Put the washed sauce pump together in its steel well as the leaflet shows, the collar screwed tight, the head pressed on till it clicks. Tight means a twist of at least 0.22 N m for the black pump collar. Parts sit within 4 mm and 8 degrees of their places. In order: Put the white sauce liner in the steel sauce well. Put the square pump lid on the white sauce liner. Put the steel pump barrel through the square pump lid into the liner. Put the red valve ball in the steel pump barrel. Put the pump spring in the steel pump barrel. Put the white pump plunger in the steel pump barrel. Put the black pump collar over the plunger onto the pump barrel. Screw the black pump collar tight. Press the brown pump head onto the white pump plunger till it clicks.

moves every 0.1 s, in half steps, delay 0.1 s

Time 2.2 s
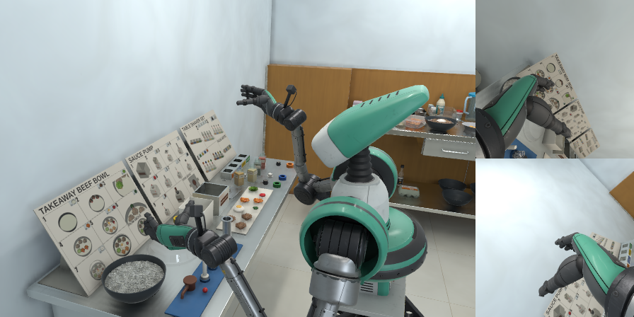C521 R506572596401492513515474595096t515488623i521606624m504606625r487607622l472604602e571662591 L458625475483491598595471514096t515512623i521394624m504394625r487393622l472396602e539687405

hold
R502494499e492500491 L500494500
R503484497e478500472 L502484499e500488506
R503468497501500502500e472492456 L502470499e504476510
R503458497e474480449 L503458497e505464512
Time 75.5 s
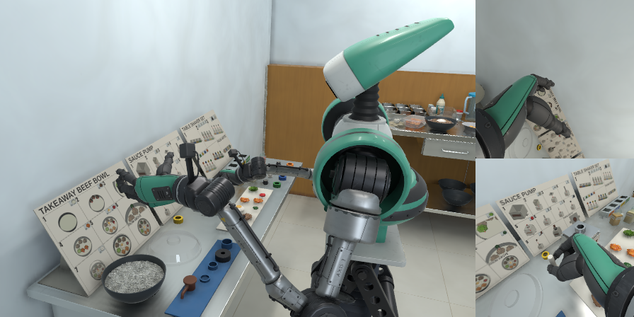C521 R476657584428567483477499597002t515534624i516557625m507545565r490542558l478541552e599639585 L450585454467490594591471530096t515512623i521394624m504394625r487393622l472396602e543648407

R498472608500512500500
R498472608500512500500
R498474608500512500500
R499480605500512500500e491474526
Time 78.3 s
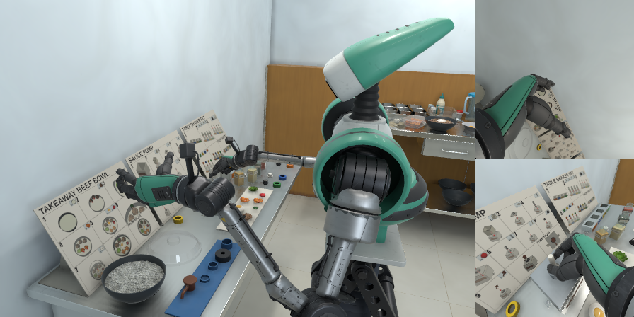C521 R475661627426567496493499600002t516535624i516557626m507545565r490542558l478541552e597634590 L450585454467490594591471530096t515512623i521394624m504394625r487393622l472396602e543647407

R500510500
R500508500
hold
hold
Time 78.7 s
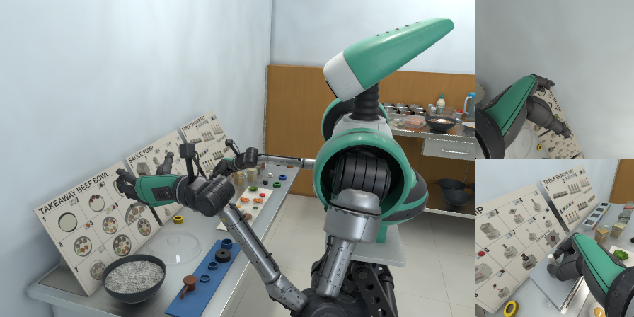C521 R475664627426567496493499600002t516535624i516557626m507545565r490542558l478541552e596635589 L450585454467490594591471530096t515512623i521394624m504394625r487393622l472396602e543647407

Rt501507498i501493498e501494507
R502498499t500503499i500497499
R503498500t500499500i500501500
R503498500t500499500i500501500
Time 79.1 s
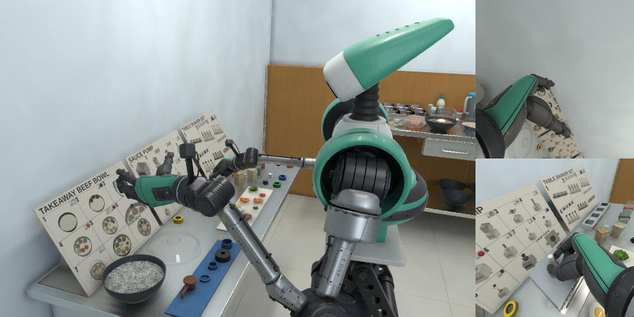C521 R475664627426567496493499600002t516534624i516558626m507545565r490542558l478541552e597634590 L450585454467490594591471530096t515512623i521394624m504394625r487393622l472396602e543648407

Rt500498500i500502500
R503494500t500498500i499502500
R513480499t500496500i499505500
R524464495500498497500t500491500i499510500m500498503r500500503l500499502
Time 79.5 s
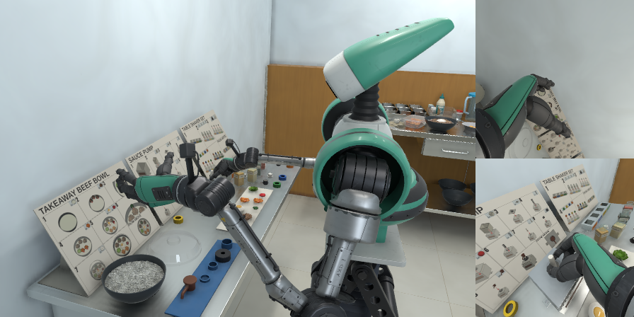C521 R476663627426567496493499600006t515532625i515560626m507545565r490542558l478541552e598633591 L450585454467490594591471530096t515512623i521394624m504394625r487393622l472396602e543648407

R533462477500494494500t500491500i500511500m500500504r500500504l501497503
R534468454501490489500m499501504r500498506l501499505
R531482426503482482500m499501504
R522498404503478476500r500498503l500500503e516474518
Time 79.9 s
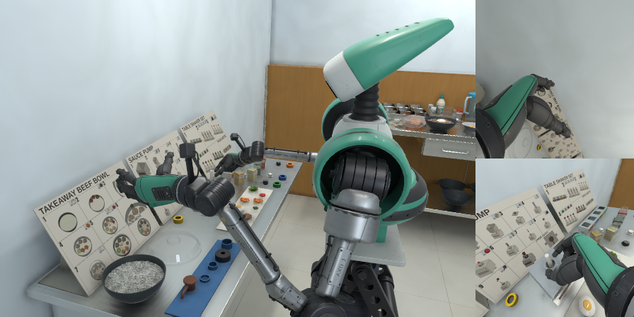C521 R483656620430571493488499599021t515523625i515571626m506545569r490541563l479539556e605629594 L450585454467490594591471529096t515512623i521394624m504394625r487393622l472396602e543648407

R514512395505476475500m500500502r500500502l500500502
R509520391506474473500m500500502l500500502
R506526391508474472500
R504528393509474474500e467510499
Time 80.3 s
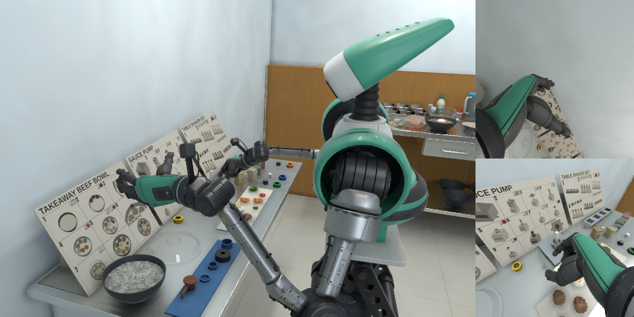C521 R486659598446583485471499596022t515522625i515572626m506545572r490540566l478539559e603628595 L450585454467490594591471530096t515512623i521394624m504394625r487393622l472396602e543648407

R502528392509474476500m500499501e461516495
R502528392509474476500
R502528392510474475500m500499501
R503528391513474475500m500500501
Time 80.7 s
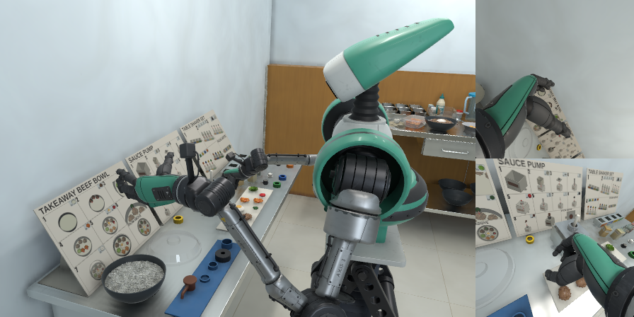C521 R488666576465592483454499589021t515522625i515572626m506544573r490541566l478539559e594633592 L450585454467490594591471530096t515512623i521394624m504394625r487393622l472396602e543648407

R502530390514474477500
R503530391514476477500e442532458
R503532391516476478500e441530454
R503534394515476481500e442528449
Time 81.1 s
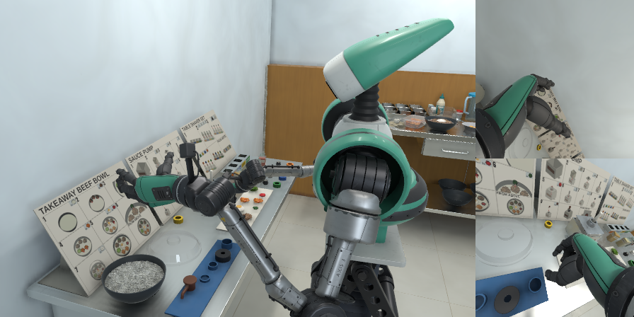C521 R489672553484598489439499579021t515522625i515572626m506544574r490541566l478539559e582640583 L450585454466490594591471530096t515512623i521394624m504394625r487393622l472396602e543647407

R502542400515476481500
R502546411515478481500
R503548439511484488500
R502542469506492495500
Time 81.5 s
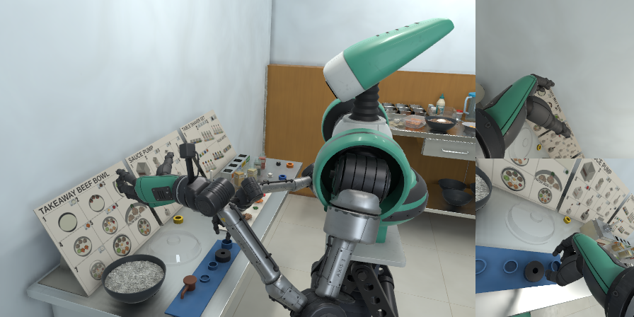C521 R490680536497600497428500570021t515522625i515572626m506544574r490541566l478539559e574644575 L450585454466490594591471530096t515512623i521394624m504394625r487393622l472396602e543648407

R502526490502496499500
hold
hold
hold
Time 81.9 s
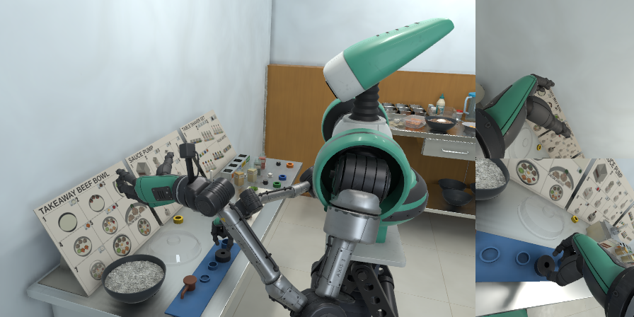C521 R490686532499600500425499567021t515522625i515572626m506544574r490541566l478539559e573645572 L450585454467490594591471530096t515512623i521394624m504394625r487393622l472396602e543648407

hold
Rt500496501i500505501m500500505
Rt499486502i501515502m499504522
Rt500475500i504525500m498527543
Rt500472497i506523498m499552543
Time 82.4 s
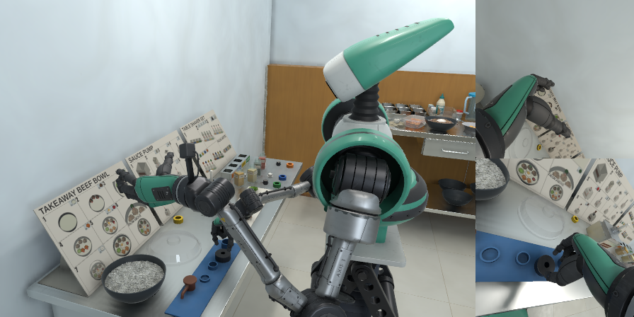C521 R490686532499600500425499567030t515516626i516579627m506543583r490541566l478539559e573645572 L450585454467490594591471530096t515512623i521394624m504394625r487393622l472396602e543648406

Ri507517496m501552525
Rt500490498m502536507
Rm502516500
hold
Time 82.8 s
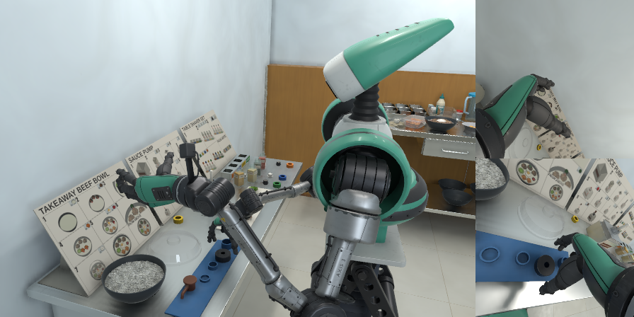C521 R490686532499600500425499567096t515488623i524605624m506602626r490541566l478539559e573645572 L450585454467490594591471530096t515512623i521394624m504394625r487393622l472396602e543648406

Ri500501500
R500504500t500502501i500493502m500498500
R498520501t500508502i500486502m500492500
R498538501499500498500t500512501i500485501m500488500
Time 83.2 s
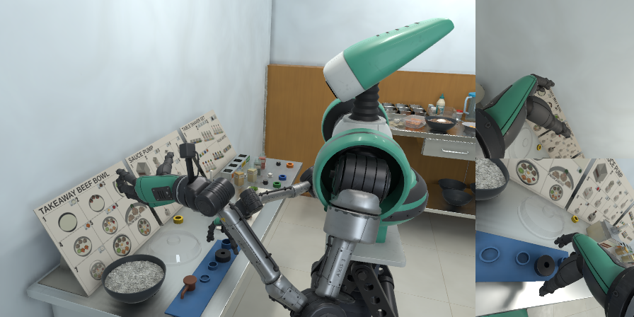C521 R490686532499600500425499567096t515489623i524601625m507604625r490541566l478539559e574645572 L450585454467490594591471530096t515512623i521394624m504394625r487393622l472396602e543648407

R500546500t500513501i500490500m500488500
R500542500i500497500m500495500
R500524500i500499500m500495500e499500498
Rm500499500e497498503
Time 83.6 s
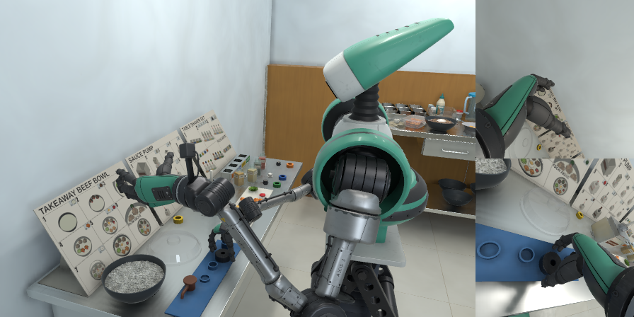C521 R490694532500600499425501567072t515504626i524589626m507592625r490541566l478539559e575646570 L450585454467490594591471530096t515512623i521394624m504394625r487393622l472396602e543648407

Rt500498500i500497500m500496500l501500499
R501500502t500499500i500499500m500498500l501500500
Rm500499500
Rt500505500i500499500m500499500r500500499l500500499
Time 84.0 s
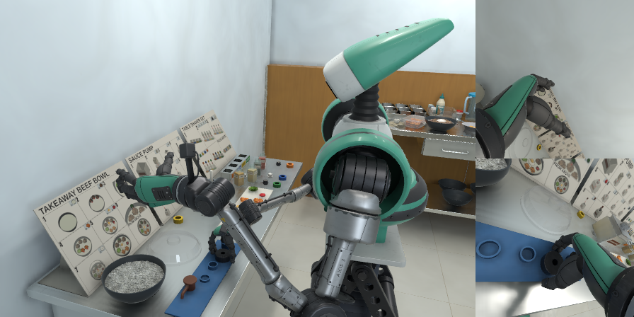C521 R490696532500600499425500567070t515503625i524587626m507589625r490541566l479539559e574646571 L450585454467490594591471530096t515512623i521394624m504394625r487393622l472396602e543648407

Rt500501499i500496500m500495500r500500501l500500501
Rt500501499r500500501l500500501
Rt500502500i500496500m500495500
Rt500505500i500496500m500495500
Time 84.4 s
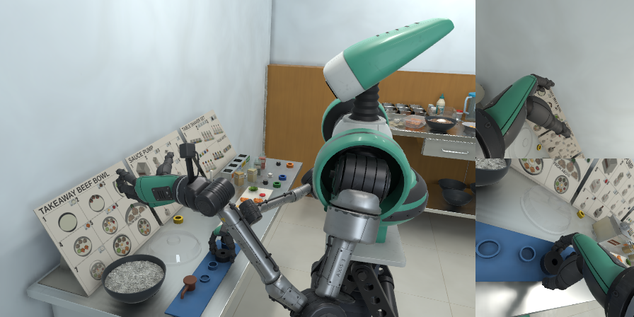C521 R490696532500600499425500567063t515505624i524583626m506584625r490541566l479539560e575646571 L450585454467490594591471530096t515512623i521394624m504394625r487393622l472396602e543648407

Rt500505500i500495500m500495500
Rt500504500i500495500m500495500
Rt500505500i500495500m500495500
Rt500505500i500495500m500495500
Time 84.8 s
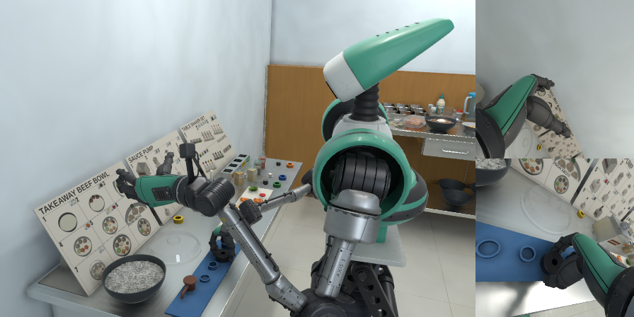C521 R490696532500600499425500567053t515510624i524578626m506578626r490541566l479539560e575646571 L450585454467490594591471530096t515512623i521394624m504394625r487393622l472396602e543648407

Rt500504500i500495500m500495500
Ri500498500m500498500r500500499
Rt501511499i499496499m500496498r500500497l500500498
Rt501518498i499493499m500493498l501500497
Rt501519497i499492498m500492497r500500497
